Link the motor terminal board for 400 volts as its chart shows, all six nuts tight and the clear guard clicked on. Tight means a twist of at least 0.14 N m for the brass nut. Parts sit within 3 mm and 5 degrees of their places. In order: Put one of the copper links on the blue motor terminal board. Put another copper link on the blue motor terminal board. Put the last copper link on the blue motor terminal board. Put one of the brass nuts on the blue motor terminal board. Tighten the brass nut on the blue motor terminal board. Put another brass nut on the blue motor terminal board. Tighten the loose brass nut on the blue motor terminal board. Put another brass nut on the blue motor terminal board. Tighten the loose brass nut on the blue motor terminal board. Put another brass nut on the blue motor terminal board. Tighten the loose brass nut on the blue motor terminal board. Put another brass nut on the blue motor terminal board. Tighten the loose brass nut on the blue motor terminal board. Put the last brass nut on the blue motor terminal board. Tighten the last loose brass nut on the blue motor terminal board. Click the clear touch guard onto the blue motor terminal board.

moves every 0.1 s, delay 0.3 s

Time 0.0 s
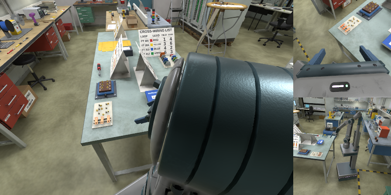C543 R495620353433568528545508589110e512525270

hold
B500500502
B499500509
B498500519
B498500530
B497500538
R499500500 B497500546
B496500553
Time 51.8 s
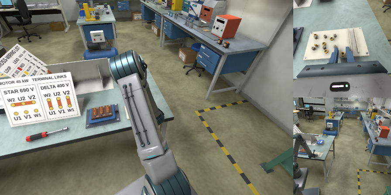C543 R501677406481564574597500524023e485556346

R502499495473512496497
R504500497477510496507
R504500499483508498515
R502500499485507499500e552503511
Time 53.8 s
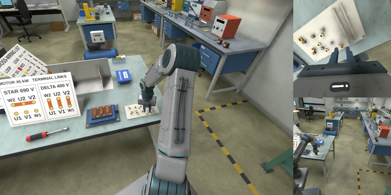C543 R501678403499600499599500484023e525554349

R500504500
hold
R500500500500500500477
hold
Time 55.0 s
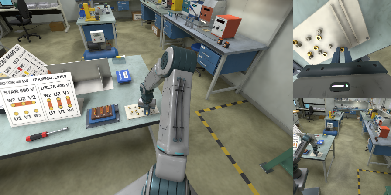C543 R501683403499600499599500483012e525557352

R490481499500498500500
R479481497499495500500
R465483496499491500500
R455485495500489500500
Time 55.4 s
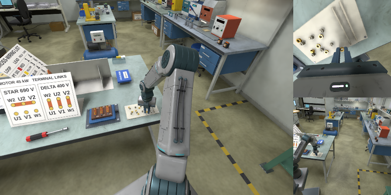C543 R500679403499600499599500483012e525554349

R448486494500487500500
R446486494500487500500
R446487494500487500500
R447488494500487500500
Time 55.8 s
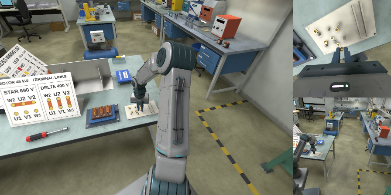C543 R484670402500600499600500497012e517551347

R446491494500486500500
R445495494500486501500
R445498494500487501500
R446500494500487500500
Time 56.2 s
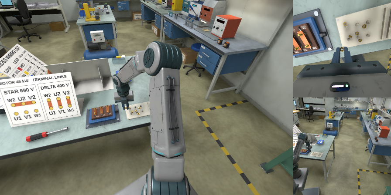C543 R464666400500600498599500515012e510552348

R445501494500487500500
R446502494500487500500
R452503495501487501500
R461504496501488501500
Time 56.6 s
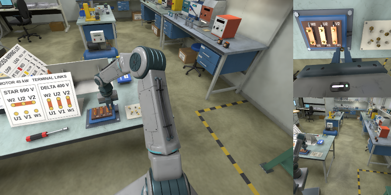C543 R440664398500600498594500535012e498558352

R475505497500492500500
R488505499500495500500
R496503500500497501500
hold
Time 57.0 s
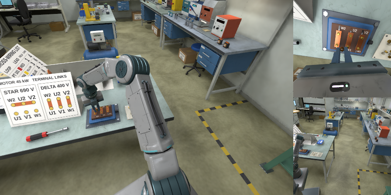C543 R419666395500600498585501553012e484567355

R501500500500500500500
hold
hold
R500501500
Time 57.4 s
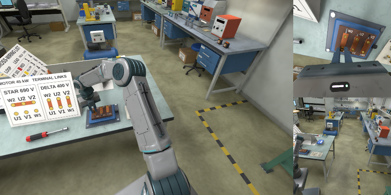C543 R417667395500600498583501556012e484568355

R500504499
R500506499
R501507500
R501506500
R501505500
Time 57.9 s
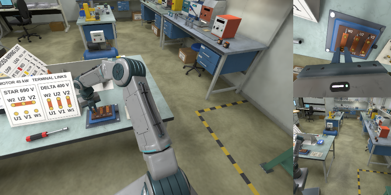C543 R417668395500600498583501556012e484568356

hold
hold
R500504500
R500502500
R500499500
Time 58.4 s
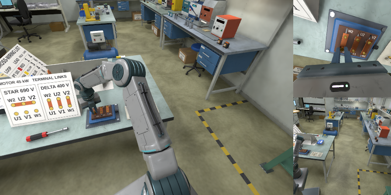C543 R417669395500600499583501556012e483568356

R500496500
R501494500
R501495500
R500497500
hold
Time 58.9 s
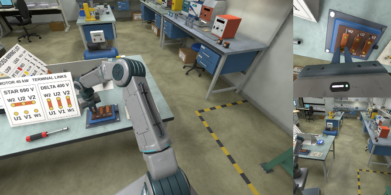C543 R417668395500600498583501556012e484568356

hold
hold
R500502500
R500504500
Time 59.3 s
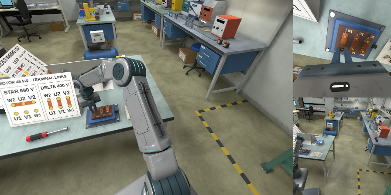C543 R417667395500600498583501556012e484567355

R500507500
R500507499
R500506499
R500506499
hold
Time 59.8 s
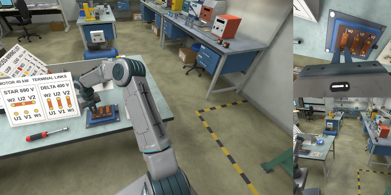C543 R417669395500600498583501556012e484568356

hold
R500504500
R500502500
R500499500500500500500
R500496499
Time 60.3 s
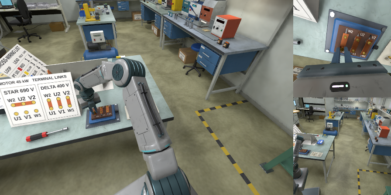C543 R416669395500600499583501556012e483568356

R500494499
R501494500
hold
hold
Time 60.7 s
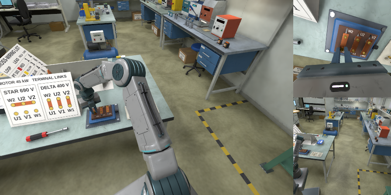C543 R417668395500600499583501556012e484568355

hold
R500502500
R500504500
R500506500
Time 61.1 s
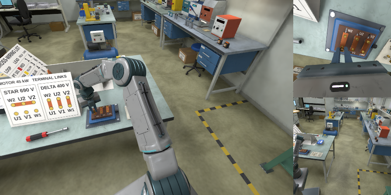C543 R417667395500600499583501556012e484567355

R500507500
R500506500
R500505500
hold
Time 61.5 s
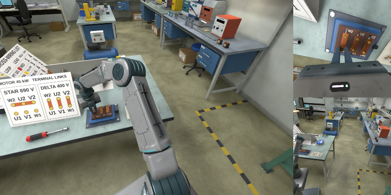C543 R417669395500600499583501556012e484568356

hold
hold
R499501502
R499502502
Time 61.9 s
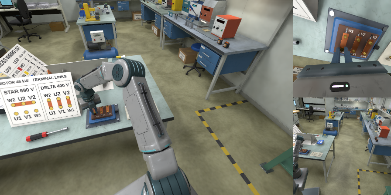C543 R417670395500600499583501556012e483569356

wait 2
R499501501501524500500
R500501500501548500500
R500500500500558500500
R500500500500559500500
